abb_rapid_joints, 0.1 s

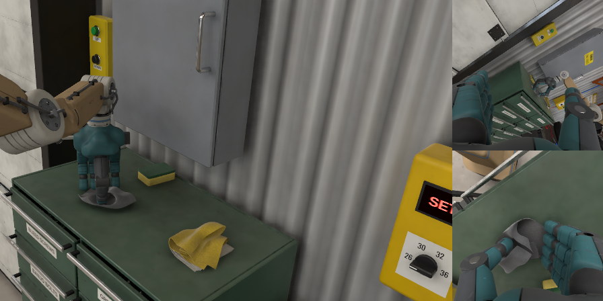R joints 41 27 46 23 -94 -23, 596 -434 31, -8 -3 -100, 96 26 -8, 65, tips 0 -46 180, 43 45 183, 14 45 183, -14 45 183, -43 45 183. L joints 32 17 34 114 -74 36, 646 133 100, 42 -91 -3, -44 -23 87, 156, tips 0 96 180, 43 -93 184, 14 -93 184, -14 -93 184, -43 -93 184. Torso joints 740. Camera -474 -667 634, 91 -8 -40, -4 -99 9
T_ROB_R: MoveAbsJ [40.9,27.3,46.4,22.6,-93.6,-22.7], vmax, fine, tool0;
T_ROB_R: g_MoveTo 65.1;
T_ROB_R: Set_thumb [0.0,-46.1,180.5];
T_ROB_R: Set_index [42.7,44.9,183.4];
T_ROB_R: Set_middle [14.2,44.9,183.4];
T_ROB_R: Set_ring [-14.2,44.9,183.4];
T_ROB_R: Set_little [-42.7,44.9,183.4];
T_ROB_L: MoveAbsJ [31.7,17.2,33.6,114.4,-73.7,35.7], vmax, fine, tool0;
T_ROB_L: g_MoveTo 156.4;
T_ROB_L: Set_thumb [0.0,96.5,180.3];
T_ROB_L: Set_index [42.7,-93.0,183.6];
T_ROB_L: Set_middle [14.2,-93.0,183.6];
T_ROB_L: Set_ring [-14.2,-93.0,183.6];
T_ROB_L: Set_little [-42.7,-93.0,183.6];
Set_torso [740.1];

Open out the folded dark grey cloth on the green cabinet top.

T_ROB_R: MoveAbsJ [38.6,27.8,49.7,24.2,-94.0,-22.4], vmax, fine, tool0;
T_ROB_R: g_MoveTo 78.0;
T_ROB_R: Set_thumb [0.0,-51.9,180.5];
T_ROB_R: Set_index [42.7,48.7,183.4];
T_ROB_R: Set_middle [14.2,48.7,183.4];
T_ROB_R: Set_ring [-14.2,54.7,183.4];
T_ROB_R: Set_little [-42.7,54.7,183.4];
T_ROB_L: MoveAbsJ [31.7,17.2,33.6,114.4,-73.6,35.7], vmax, fine, tool0;
T_ROB_L: Set_thumb [0.0,96.3,180.4];
T_ROB_L: Set_index [42.7,-92.0,183.5];
T_ROB_L: Set_middle [14.2,-92.0,183.5];
T_ROB_L: Set_ring [-14.2,-92.0,183.5];
T_ROB_L: Set_little [-42.7,-92.0,183.5];
